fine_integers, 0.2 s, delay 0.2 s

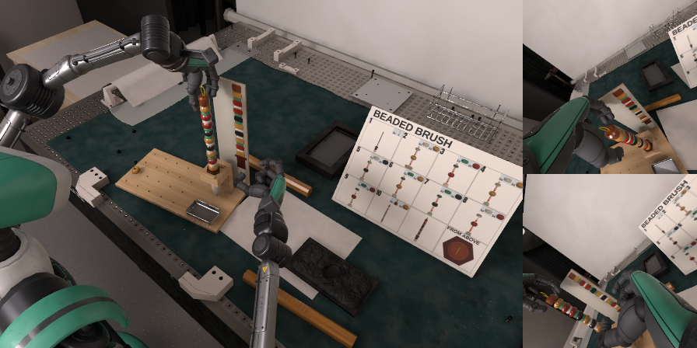R 568 -154 1075, 13 99 0, 99 -13 0, 28, tips 16 17 107, 16 77 108, 6 44 74, -10 40 66, -22 39 60. L 592 10 1178, 0 0 -100, -95 -31 0, 50, tips 15 -14 125, 23 -79 126, 6 -79 125, -10 -40 66, -21 -39 59. Base. Camera 116 -598 1706, 52 47 -72, 66 -75 -1
56751,-15397,107546,-13023,-11444,-13036,2817,1568,1713,10668,1641,7672,10779,650,4388,7441,-1015,4008,6575,-2163,3873,5961,59171,956,117776,-25387,18492,-58,5028,1469,-1376,12466,2334,-7895,12572,636,-7915,12548,-1030,-4037,6572,-2143,-3863,5949,0,0,0

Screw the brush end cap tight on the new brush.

56808,-15433,107517,-13028,-11439,-13034,2822,1564,1706,10666,1691,7693,10786,652,4395,7370,-1016,4007,6584,-2144,3876,5968,59215,899,117840,-27839,14561,65,5019,1475,-1386,12468,2332,-7865,12570,633,-7921,12545,-1037,-4074,6504,-2101,-3910,5922,1,10,3
